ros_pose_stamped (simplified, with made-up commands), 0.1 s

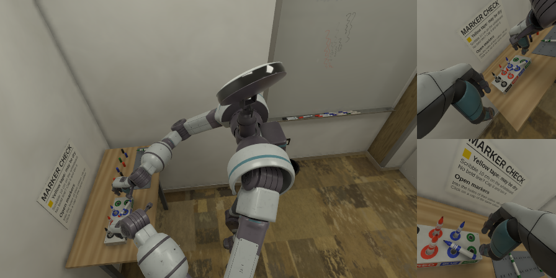R 694 -61 959, 19 -8 -98, 89 -40 21, 28, tips 22 34 154, 34 82 154, 9 82 154. L 581 227 1045, 0 0 -100, -94 34 0, 40, tips 21 -28 153, 34 -88 154, 9 -88 154. Base. Camera 189 689 2056, -1 -72 -69, -100 6 -5
right_pose: {position: {x: 0.6936, y: -0.0609, z: 0.9587}, orientation: {x: 0.834, y: 0.542, z: 0.056, w: 0.087}}
right_gripper: {position: 0.0281}
right_thumb: {thumb_x: 0.0218, thumb_y: 0.0337, thumb_z: 0.1535}
right_index: {index_x: 0.0341, index_y: 0.0823, index_z: 0.1545}
right_middle: {middle_x: 0.0094, middle_y: 0.0822, middle_z: 0.1545}
left_pose: {position: {x: 0.5815, y: 0.2270, z: 1.0453}, orientation: {x: -0.576, y: 0.818, z: 0.000, w: 0.002}}
left_gripper: {position: 0.0397}
left_thumb: {thumb_x: 0.0213, thumb_y: -0.0280, thumb_z: 0.1533}
left_index: {index_x: 0.0339, index_y: -0.0882, index_z: 0.1544}
left_middle: {middle_x: 0.0093, middle_y: -0.0879, middle_z: 0.1543}
base: {forward: 0.0000, left: 0.0000, turn_left: 0.000}

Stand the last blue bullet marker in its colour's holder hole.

right_pose: {position: {x: 0.7060, y: -0.0468, z: 0.9965}, orientation: {x: 0.837, y: 0.544, z: 0.033, w: 0.050}}
right_gripper: {position: 0.0302}
right_thumb: {thumb_x: 0.0218, thumb_y: 0.0325, thumb_z: 0.1535}
right_index: {index_x: 0.0341, index_y: 0.0829, index_z: 0.1545}
right_middle: {middle_x: 0.0093, middle_y: 0.0834, middle_z: 0.1545}
left_pose: {position: {x: 0.5813, y: 0.2274, z: 1.0445}, orientation: {x: -0.576, y: 0.818, z: 0.000, w: 0.001}}
left_gripper: {position: 0.0399}
left_thumb: {thumb_x: 0.0215, thumb_y: -0.0280, thumb_z: 0.1533}
left_index: {index_x: 0.0338, index_y: -0.0876, index_z: 0.1547}
left_middle: {middle_x: 0.0093, middle_y: -0.0874, middle_z: 0.1542}
base: {forward: -0.0002, left: 0.0001, turn_left: 0.000}
